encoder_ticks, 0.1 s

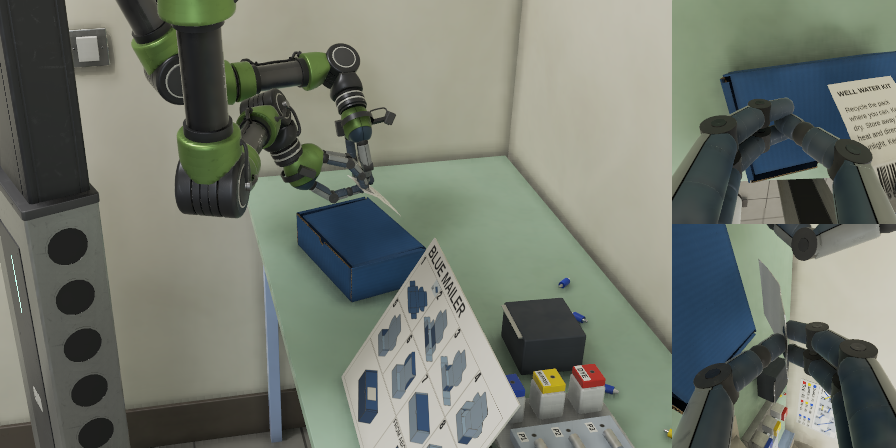R joints -48 -3 96 -26 -89 66, 477 -27 192, 84 -35 -42, 44 -4 90, 0, tips 0 -6 145, 12 8 146, -12 6 147. L joints -6 15 74 51 -93 78, 549 55 150, 6 -21 -98, -29 -94 18, 0, tips 0 1 142, 12 -1 144, -12 0 145. Torso joints 808. Base. Camera -459 -1439 1043, 47 74 -48, 85 -53 0
1498,2011,3135,1757,1039,2801,0,0,-6,145,12,8,146,-12,6,147,1976,2222,2889,2625,993,2937,0,0,1,142,12,-1,144,-12,0,145,808,0,0,2048

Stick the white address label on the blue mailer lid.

1504,2009,3083,1762,1094,2802,0,0,3,141,12,1,143,-12,-3,143,1977,2222,2883,2639,1012,2966,0,0,-18,130,12,16,135,-12,17,135,808,0,0,2048
